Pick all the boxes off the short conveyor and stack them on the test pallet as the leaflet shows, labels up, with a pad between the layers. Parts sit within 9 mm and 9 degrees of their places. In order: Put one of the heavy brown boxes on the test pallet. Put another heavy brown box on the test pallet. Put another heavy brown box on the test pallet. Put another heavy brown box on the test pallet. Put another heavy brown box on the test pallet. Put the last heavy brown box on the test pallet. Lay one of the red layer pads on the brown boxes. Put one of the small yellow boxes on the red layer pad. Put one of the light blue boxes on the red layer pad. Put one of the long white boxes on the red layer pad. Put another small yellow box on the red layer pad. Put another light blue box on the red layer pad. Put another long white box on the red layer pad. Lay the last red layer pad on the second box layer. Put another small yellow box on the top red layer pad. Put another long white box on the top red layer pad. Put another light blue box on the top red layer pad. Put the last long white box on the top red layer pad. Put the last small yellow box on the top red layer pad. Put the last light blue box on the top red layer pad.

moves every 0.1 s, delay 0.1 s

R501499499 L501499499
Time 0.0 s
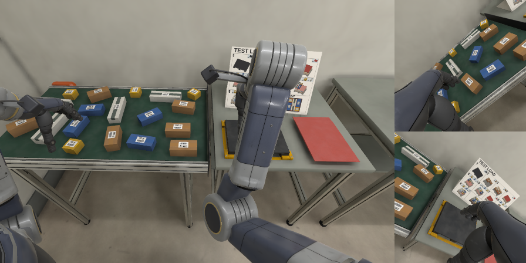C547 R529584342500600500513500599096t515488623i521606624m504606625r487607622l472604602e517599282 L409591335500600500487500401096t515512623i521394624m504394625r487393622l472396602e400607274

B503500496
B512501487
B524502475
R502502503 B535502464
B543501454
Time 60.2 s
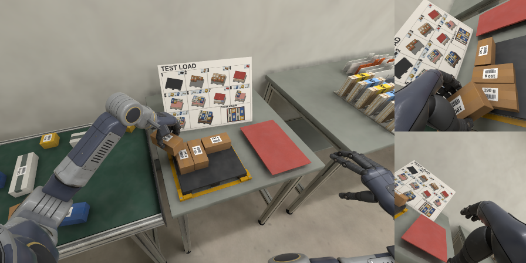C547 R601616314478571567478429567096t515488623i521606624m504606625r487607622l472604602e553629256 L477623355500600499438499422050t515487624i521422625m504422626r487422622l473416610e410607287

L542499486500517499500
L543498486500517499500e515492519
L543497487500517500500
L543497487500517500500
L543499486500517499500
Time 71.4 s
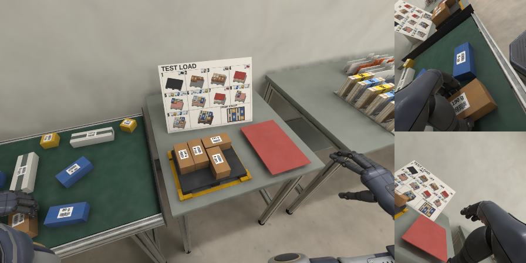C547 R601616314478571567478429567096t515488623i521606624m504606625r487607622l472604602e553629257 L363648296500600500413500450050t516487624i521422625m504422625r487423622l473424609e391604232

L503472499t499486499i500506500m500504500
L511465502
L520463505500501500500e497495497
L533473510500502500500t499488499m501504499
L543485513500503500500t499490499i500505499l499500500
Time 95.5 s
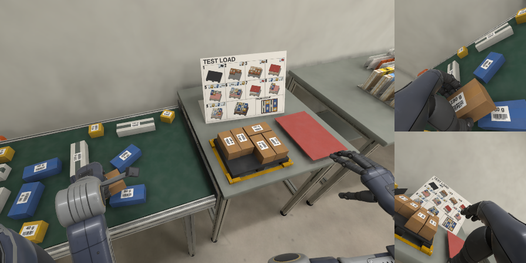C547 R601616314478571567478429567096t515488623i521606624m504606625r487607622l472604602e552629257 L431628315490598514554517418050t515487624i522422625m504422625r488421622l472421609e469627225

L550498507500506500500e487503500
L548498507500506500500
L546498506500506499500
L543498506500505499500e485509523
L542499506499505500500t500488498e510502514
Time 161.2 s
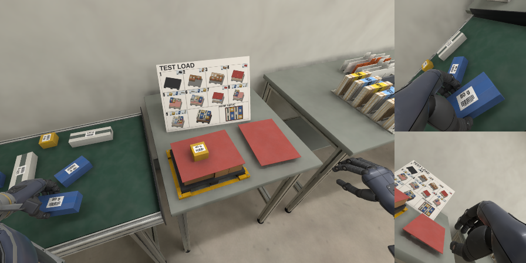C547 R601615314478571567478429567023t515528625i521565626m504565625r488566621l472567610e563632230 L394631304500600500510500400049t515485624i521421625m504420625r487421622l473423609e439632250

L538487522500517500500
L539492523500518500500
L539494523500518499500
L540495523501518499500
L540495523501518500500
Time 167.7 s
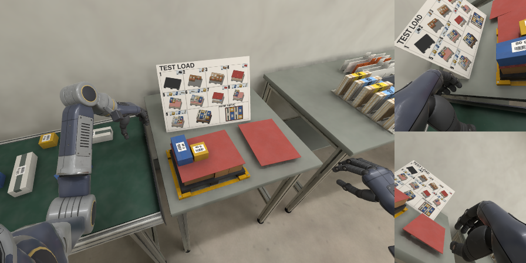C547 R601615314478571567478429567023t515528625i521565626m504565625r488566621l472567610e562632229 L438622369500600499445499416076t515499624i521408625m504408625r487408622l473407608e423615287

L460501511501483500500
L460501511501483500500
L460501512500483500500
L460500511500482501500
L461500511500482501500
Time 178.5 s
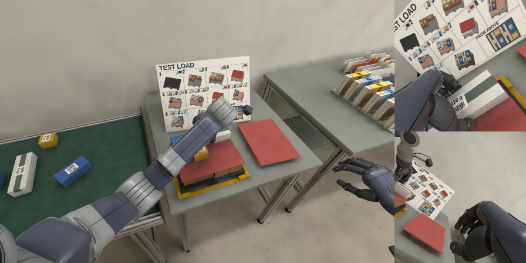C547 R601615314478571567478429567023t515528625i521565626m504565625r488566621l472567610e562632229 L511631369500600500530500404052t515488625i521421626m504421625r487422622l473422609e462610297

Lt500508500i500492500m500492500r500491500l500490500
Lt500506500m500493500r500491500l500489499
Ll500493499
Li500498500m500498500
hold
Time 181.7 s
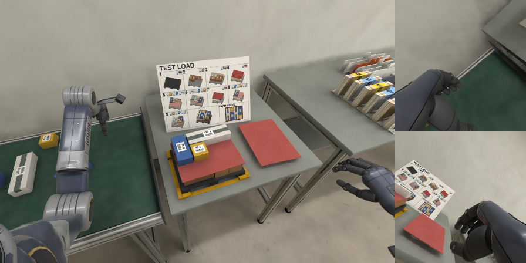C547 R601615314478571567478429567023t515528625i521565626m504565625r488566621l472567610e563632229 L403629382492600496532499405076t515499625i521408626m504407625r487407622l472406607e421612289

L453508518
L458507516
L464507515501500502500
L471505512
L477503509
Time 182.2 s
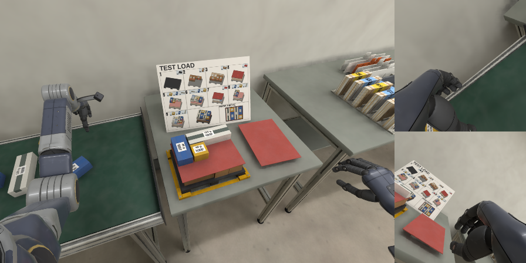C547 R601615314478571567478429567023t515528625i521565626m504565625r488566621l472567610e563632229 L382633390490599495533499406076t515499625i521408626m504407625r487407622l472406607e415603294

L484501505
L491500503
L496499501
hold
hold
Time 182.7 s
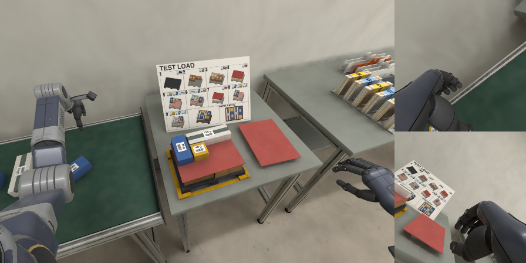C547 R601615314478571567478429567023t515528625i521565626m504565625r488566621l472567610e563632229 L376634393489599496533500406076t515499625i521408626m504407625r487407622l472406607e413598297

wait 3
L502500499
hold
L502499499
hold
hold
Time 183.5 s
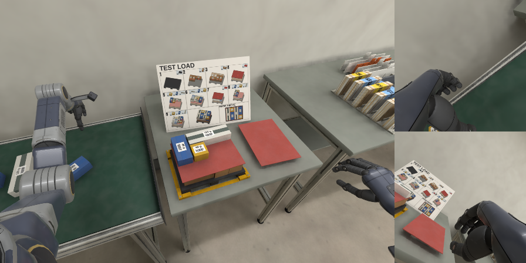C547 R601615314478571567478429567023t515528625i521565626m504565625r488566621l472567610e563632229 L376634393489599496533500406076t515499625i521408626m504407625r487407622l472406607e413599297

B500501500
B497508500
B491520500
L497500498500499500500 B484534500
L494501497 B480545500
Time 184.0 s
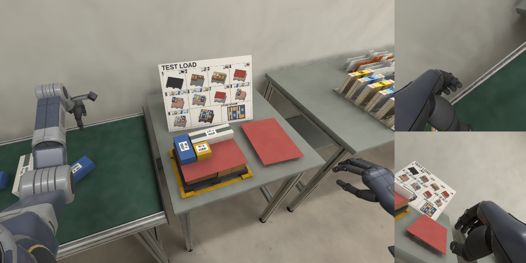C547 R600616313477571567479429567023t515528625i521565626m504565625r488566621l472567610e562632229 L375634392488599496533500406076t515499625i521408626m504407625r487407622l472406607e413598297

B478550501
B478549501
B480544500
B485535500
B491521500
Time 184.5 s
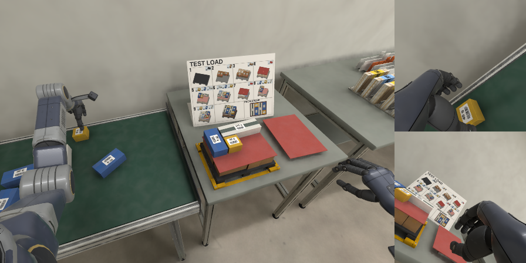C547 R602615314478571567478429567023t515528625i521565626m504565625r488566621l472567610e566632230 L377635393489599496534500406076t515499625i521408626m504407625r487407622l472406607e417598298

hold
hold
hold
hold
hold
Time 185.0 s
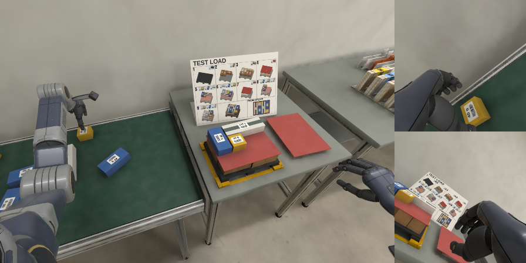C547 R601616314478571567478429567023t515528625i521565626m504565625r488566621l472567610e562632229 L376634393488599496534500406076t515499625i521408626m504407625r487407622l472406607e412598297

hold
hold
hold
hold
hold
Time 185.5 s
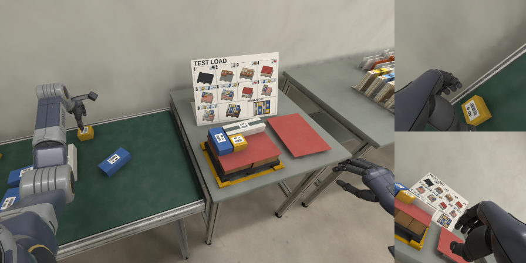C547 R601616314478571567478429567023t515528625i521565626m504565625r488566621l472567610e563632229 L376634393489599496534500406076t515499625i521408626m504407625r487407622l472406607e413598297

L499503498
L498508498
L497515499
L497519500
L498522499
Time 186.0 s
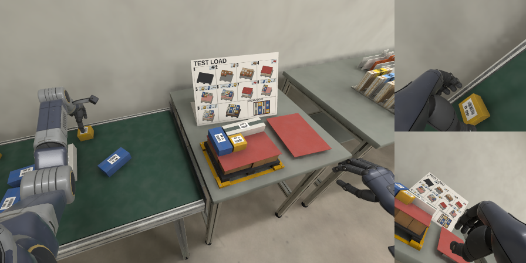C547 R601615314478571567478429567023t515528625i521565626m504565625r488566621l472567610e563632229 L375640393489599496534500406076t515499625i521408626m504407625r487407622l472406607e414599297

L499523499
L500519499
L500515499
L500510499
L500505499
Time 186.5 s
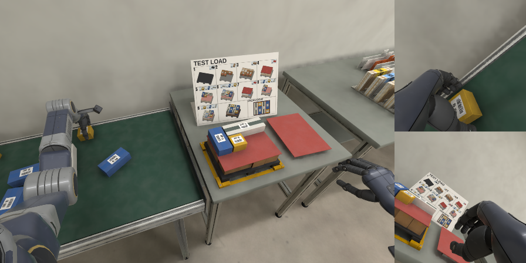C547 R601615314478571567478429567023t515528625i521565626m504565625r488566621l472567610e563632229 L374650393489599496534500406076t515499625i521408626m504407625r487407622l472406607e415600297

L500502499
hold
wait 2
Lt500493500i500507500m500509500r501508500l500508502
Lt500489500i500511500m500512500r501511500l500511502
Lt500490500i500511500m500512500r500511500l500508501
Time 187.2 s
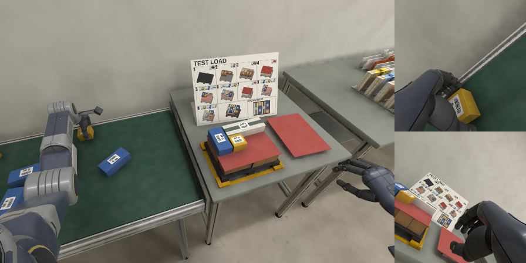C547 R601615314478571567478429567023t515528625i521565626m504565625r488566621l472567610e563632229 L374651393489599496534500406069t515496625i521412626m504412625r488411622l473411609e415600297

Lt500490500i500504500m500505500r500505500l500505500
Lt500497500i500504500m500504500r500505500l500504500
Lt500502500i500503500
Lt500497500r500506500l500505500
Lt500488498i500506499
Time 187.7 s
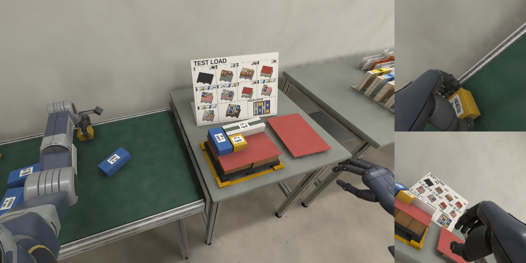C547 R601615314478571567478429567023t515528625i521565626m504565625r488566621l472567610e563632229 L374651393489599496534500406053t515489625i521421626m504421625r488421622l473420609e415600297

Lt501482497i500508498m500502499r500502499
Lt500484498i500507499m500503499r500503499
Lt500483498i500511499m500507499l500504500
Lr500503500
Lt499485498i499510499m500506500
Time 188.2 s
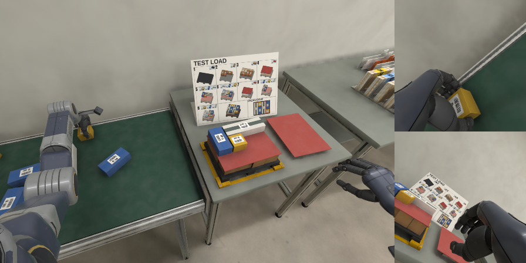C547 R601615314478571567478429567023t515528625i521565626m504565625r488566621l472567610e563632229 L374651393489599496534500406049t516486624i521422625m504422625r487422622l473424609e415600297

Lt499486498i499508499m500504499
Lt499489499i500506499m500503499
L501496498t499492499i500505499m500502499
L501491498t499493500i500504500m500502500r500502500
L501484498
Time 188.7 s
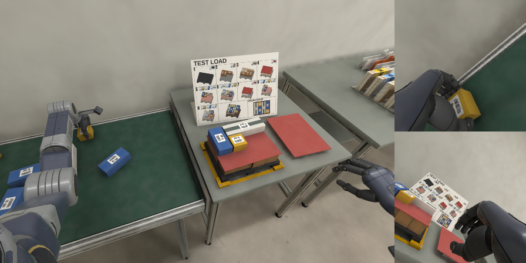C547 R601615314478571567478429567023t515528625i521565626m504565625r488566621l472567610e563632229 L375650393489599496534500406050t515487624i521423625m504422625r487423622l473427609e415601296

L500476499t499490499i500505500m500503500
L503468498500501500500
L508460496500503500500t500490499i500505499
L520463493500506500500t500492499i500504499m500502499
L534472490500511500500
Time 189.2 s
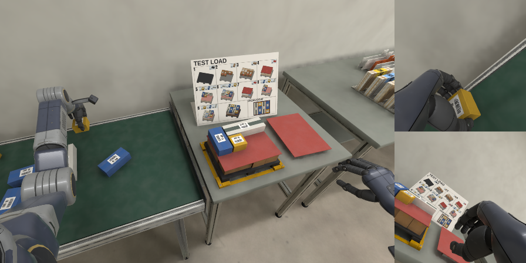C547 R601615314478571567478429567023t515528625i521565626m504565625r488566621l472567610e563632229 L377634392488599497531500405050t515487625i521423626m504422626r487423622l473427609e414600296

L546483487500514500500t500493499
L550490486500516500500t500490499i500505500
L552495486499516500500t500488499i500506500m500503500e509516489
L551496486499516500500t500487499
L551496485499516499500i500506499
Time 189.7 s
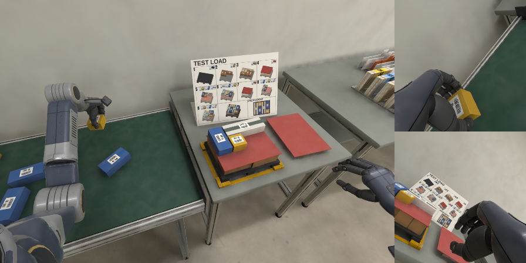C547 R601616314478571567478429567023t515528625i521565626m504565625r488566621l472567610e563632229 L402627385487599500505501400049t515487624i521423626m504422625r487423622l473427609e418609291

L553496484499516499500t500489499
L553496485500516499500t500492499i500505499
L552496486500516500500t500493499i500504499
L552497486500517500500m500502499
L551498485499516500500
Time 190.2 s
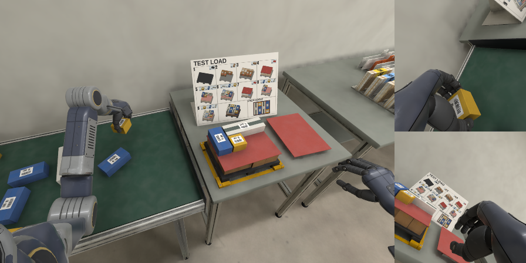C547 R601616314478571567478429567023t515528625i521565626m504565625r488566621l472567610e562632229 L430625377487599504475500403050t515488624i521423625m504423626r487423622l473427609e424616286

L550497485499516499500t500489500i500504500r501502499
L549496484500516499500t500487499i500506500m500503500
L549496485500516500500t500486499e506501501
L550494486500516500500t500487498
L549493486500515499500t500489499r500501500
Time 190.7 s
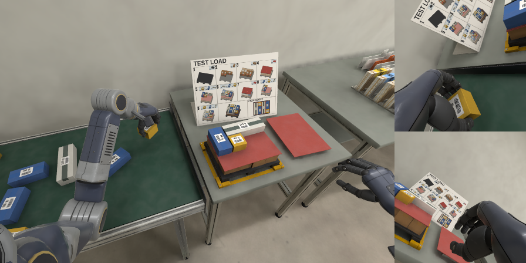C547 R601616314478571567478429567023t515528625i521565626m504565625r488566621l472567610e562632229 L460623369489599507444500417049t515487625i521422626m504422626r488423622l473427609e430618286

L549494485500515499500t500491499i499505499
L550495485500516500500t499493499i500504499m500503499
L550495485500516500500t499494499
L550495485500516500500
L550495485500516500500t500490500i500504500
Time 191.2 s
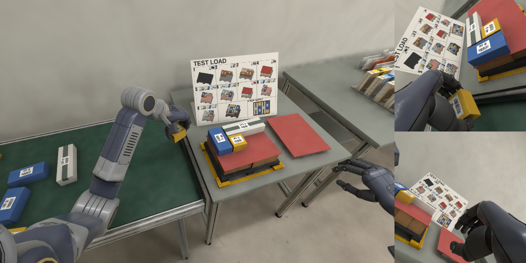C547 R601616314478571567478429567023t515528625i521565626m504565625r488566621l472567610e562632229 L484621362491599510424500435050t515488624i521423625m504423625r488423622l473427609e435617289

L549494485500516499500t501487499i499505500
L548494485500515499500i499506500
L545494485500514500500m500504499
L541495487500513500500t500490499i500506499
L534496489500511499500t500491499i500505499m500503499
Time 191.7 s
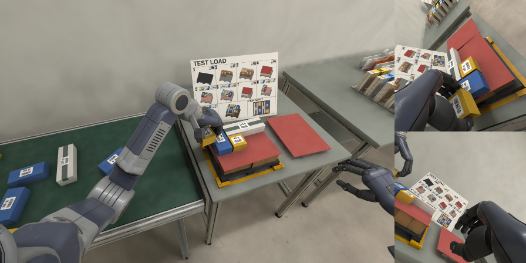C547 R601616314478571567478429567023t515528625i521565626m504565625r488566621l472567610e562632229 L511618354494599511409499459049t515486624i520422626m504422625r488423622l473427609e444613296

L527498490500509499500t500492499
L519498492500507500500
L512498495500504500500
L506498497500502499500t500489499
Li500506500
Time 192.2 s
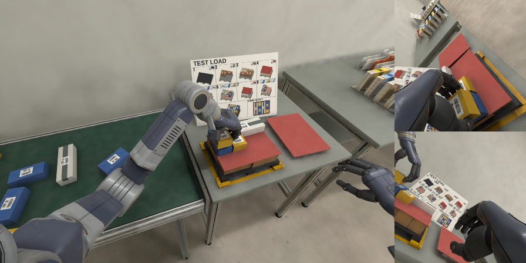C547 R601616314478571567478429567023t515528625i521565626m504565625r488566621l472567610e562632229 L523617351496599512404499471049t515487624i521423625m504423625r488423622l473427609e450609299

hold
Li500506499m501503500
Lt500490499
Lt500491499i500505499
hold
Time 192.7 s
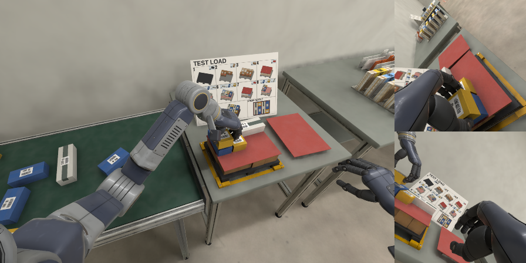C547 R601616314478571567478429567023t515528625i521565626m504565625r488566621l472567610e562632229 L523617351497599512404500471049t515487624i521423625m504423625r488423622l473427609e450609299

L498500499
hold
hold
hold
B502497500
B506486500
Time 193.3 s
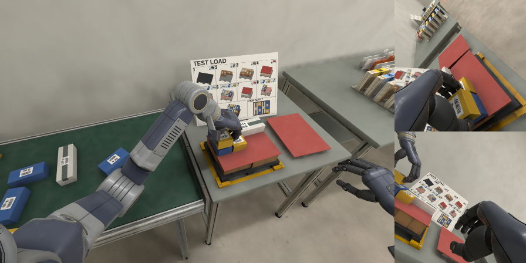C547 R601616314478571567478429567023t515528625i521565626m504565625r488566621l472567610e563632230 L523618351497599512404500471049t515487624i521423625m505423625r488423622l473427609e450610299

L500499500 B513472500
B518460500
B522453500
B523450500
B522453500
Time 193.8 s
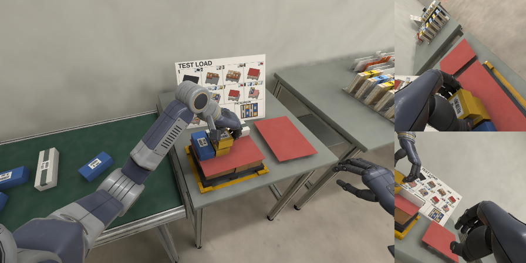C547 R601616314478571567478429567023t515528625i521565626m504565625r488566621l472567610e559632228 L523618351496599512404500471049t515487624i521423625m505423625r488423622l473427609e447609298

B519460500
B513472500
B506486500
hold
hold
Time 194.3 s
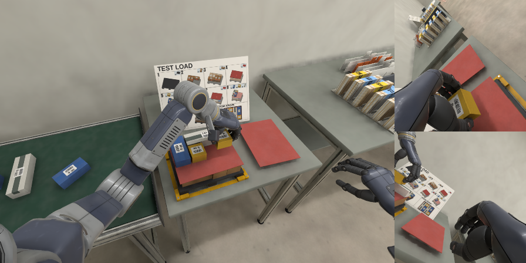C547 R600616313478571567478429567023t515528625i521565626m504565625r488566621l472567610e560632229 L521618350496599511404500471049t515487624i521423625m505423625r488423622l473427609e448610298

hold
hold
hold
hold
hold
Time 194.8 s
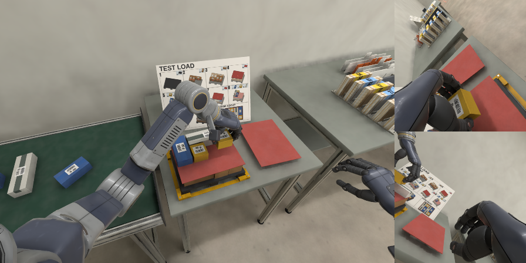C547 R601616314478571567478429567023t515528625i521565626m504565625r488566621l472567610e562632229 L522618351496599512404500471049t515487624i521423625m505423625r488423622l473427609e449609299

hold
hold
L499502500
L499506500
L498512500
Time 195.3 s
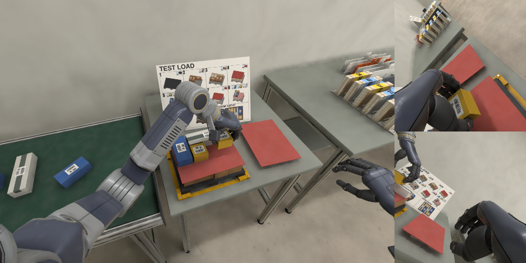C547 R601616314478571567478429567023t515528625i521565626m504565625r488566621l472567610e562632229 L523618351497599512404500471049t515487624i521423625m505423625r488423622l473427609e450610299

L497515500
L498515500
L499512500
L499509500
L499505500
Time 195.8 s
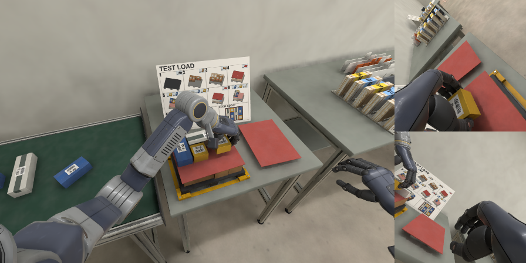C547 R601616314478571567478429567023t515528625i521565626m504565625r488566621l472567610e562632229 L522626351497599512404500471049t515487624i521423625m505423625r488423622l473427609e449613296

hold
hold
hold
L498503500
L496508501
L496510501
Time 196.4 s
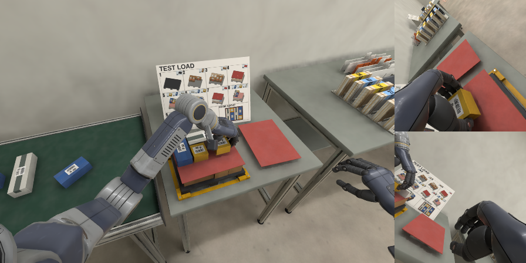C547 R601616314478571567478429567023t515528625i521565626m504565625r488566621l472567610e562632229 L521628352496599512404500471049t515487624i521423625m505423625r488423622l473427609e448614295

L497509500
L498507500
L499504500
hold
Lt501490499m499503499
